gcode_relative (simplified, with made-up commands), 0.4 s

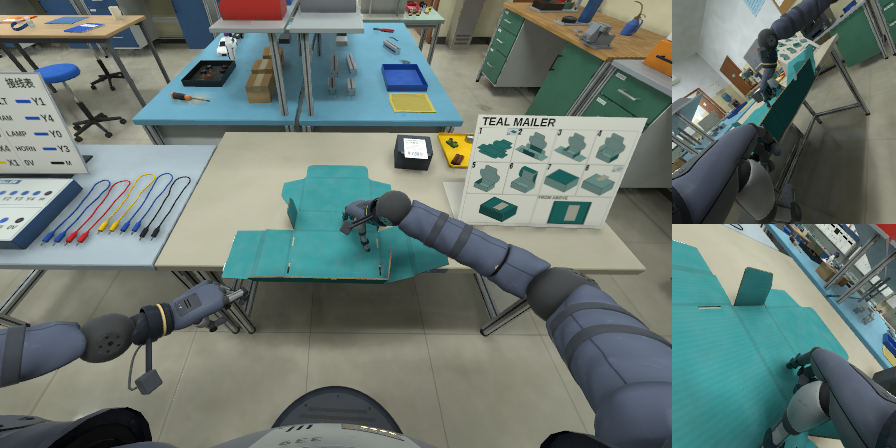R 573 -32 12, 2 1 -100, 86 51 2, 77, tips 14 -18 120, 15 104 124, 6 44 75, -10 40 66, -22 39 60. L 330 242 14, 25 -26 -93, -63 69 -36, 26, tips 16 -18 106, 16 -75 107, 6 -44 75, -10 -40 66, -21 -39 59. Base. Head 2 50. Camera 124 3 586, 64 3 -77, 4 -100 0

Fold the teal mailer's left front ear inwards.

T1 G91 G1 X0.0 Y0.0 Z0.0 A0.0 B0.0 C0.0 S61.7
T2 G91 G1 X0.0 Y-1.2 Z-1.5 A-0.5 B-0.2 C0.3 S25.7
